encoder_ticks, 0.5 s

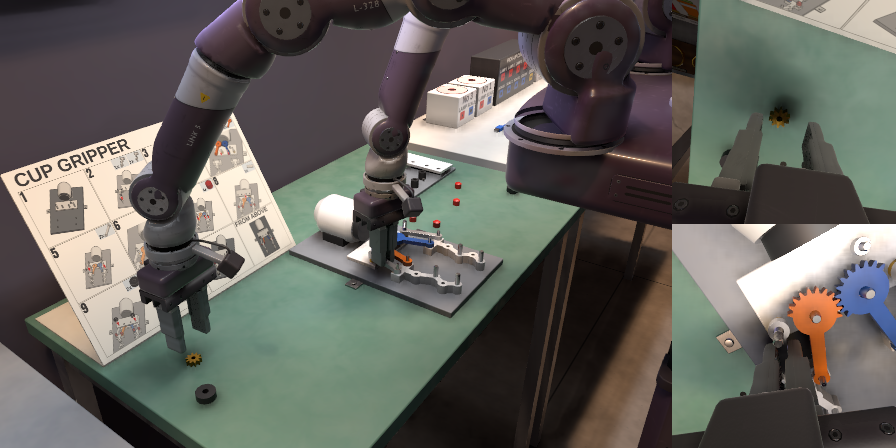R joints -47 57 30 73 0 20 64, 348 123 43, 0 1 -100, -29 -96 -1, 9. L joints 35 66 22 61 0 32 -29, 452 466 49, 0 0 -100, 10 -99 0, 39. Torso joints 924. Base. Camera -127 858 571, 54 -69 -47, -79 -61 -2
1510,2695,2386,2879,2049,2275,2775,9,2449,2796,2294,2737,2049,2415,1715,39,924,0,0,2048

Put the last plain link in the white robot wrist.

1509,2698,2386,2877,2047,2273,2777,19,2449,2796,2294,2736,2049,2416,1715,39,924,0,0,2048
